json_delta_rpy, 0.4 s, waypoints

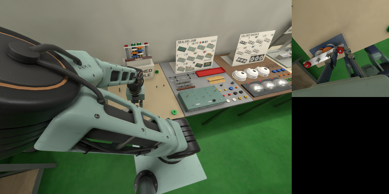R 303 103 129, -2 1 -100, -20 -98 -1, 26. Base. Camera -11 120 707, 54 -13 -83, -23 -97 0

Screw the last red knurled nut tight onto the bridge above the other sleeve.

{"arm": {"position": {"x": 0.3, "y": -2.9, "z": 0.0}, "rotation": {"roll": -1.0, "pitch": -0.2, "yaw": -25.0}, "grip": 0.12}}
